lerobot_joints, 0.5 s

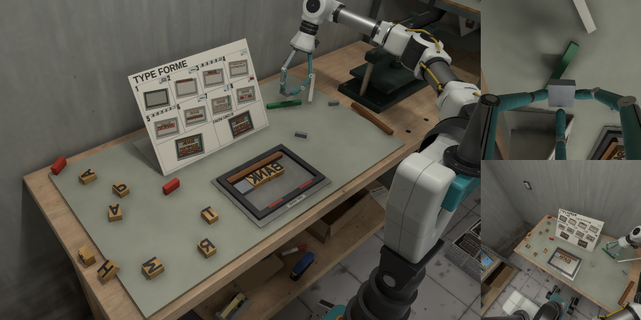R joints 93 46 -82 59 -75 93 39, 664 -263 94, -2 35 -94, -90 40 17, 34, tips 0 -27 199, 23 15 200, -14 8 196. Torso joints 310. Base. Camera -117 706 854, 53 -52 -67, -66 -75 5
{"j1.pos": 92.6, "j2.pos": 46.4, "j3.pos": -81.6, "j4.pos": 58.5, "j5.pos": -74.9, "j6.pos": 92.6, "j7.pos": 38.9, "grip.pos": 20, "thumb_x.pos": 0.0, "thumb_y.pos": -27.0, "thumb_z.pos": 199.1, "index_x.pos": 23.1, "index_y.pos": 15.3, "index_z.pos": 199.7, "middle_x.pos": -13.9, "middle_y.pos": 7.5, "middle_z.pos": 196.4, "t1.pos": 309.8, "forward.pos": 0.0, "left.pos": 0.0, "turn_left.pos": 0.0}

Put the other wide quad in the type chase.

{"j1.pos": 92.4, "j2.pos": 47.9, "j3.pos": -81.7, "j4.pos": 63.5, "j5.pos": -74.6, "j6.pos": 99.6, "j7.pos": 21.2, "grip.pos": 14, "thumb_x.pos": 0.0, "thumb_y.pos": -24.2, "thumb_z.pos": 199.3, "index_x.pos": 21.3, "index_y.pos": 10.7, "index_z.pos": 198.9, "middle_x.pos": -20.0, "middle_y.pos": 11.7, "middle_z.pos": 199.3, "t1.pos": 309.8, "forward.pos": 0.0, "left.pos": -0.2, "turn_left.pos": 0.0}
